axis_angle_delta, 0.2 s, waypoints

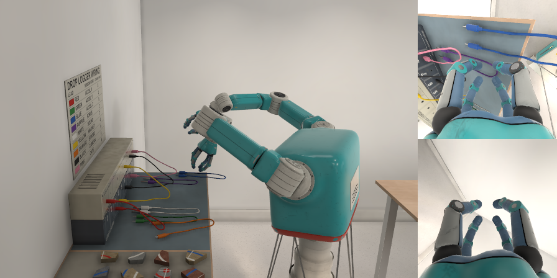R 661 -179 160, 76 14 -64, 57 -61 55, 32, tips 0 -22 123, 22 0 123, 0 23 124, -23 0 123. L 512 7 60, 38 26 -89, -15 -93 -33, 29, tips 0 22 124, 21 0 123, 0 -21 123, -21 0 124. Base. Camera -232 1346 650, 44 -85 -29, -89 -46 2

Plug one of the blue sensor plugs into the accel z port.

right position: 0.0 0.0 0.0; gripper: 3.2; thumb: 0.0 0.0 0.0; index: 0.0 0.0 0.0; middle: 0.0 0.0 0.0; ring: 0.0 0.0 0.0
left position: 1.7 1.9 0.3; rotation: 0.55 -0.83 0.09 9.0; gripper: 2.9; thumb: 0.0 0.0 0.0; index: 0.0 0.0 0.0; middle: 0.0 0.0 0.0; ring: 0.0 0.0 0.0
